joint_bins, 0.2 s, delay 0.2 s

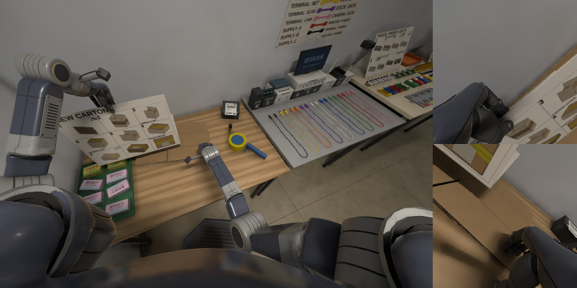R joints -61 28 39 58 -24 -43 10, 504 102 794, 1 1 -100, 93 36 2, 56, tips 15 11 124, 20 82 126, 5 82 126, -13 83 122, -28 85 109. L joints 68 68 -55 88 51 -89 19, 520 449 1127, -5 -2 -100, -95 -30 5, 0, tips 15 -36 124, 21 -48 125, 4 -46 124, -13 -46 122, -27 -49 110. Torso joints 680. Base. Head 3 56. Camera 104 8 1529, 56 3 -83, 6 -100 0

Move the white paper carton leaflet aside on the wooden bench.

129 132 133 140 140 119 102 147 128 128 128 128 131 128 128 128 128 128 128 128 128 128 128 128 128 128 128 128 128 128 1 128 128 129 128 128 128 128 128 128 128 128 127 128 128 128 128 128 128 128 128 128
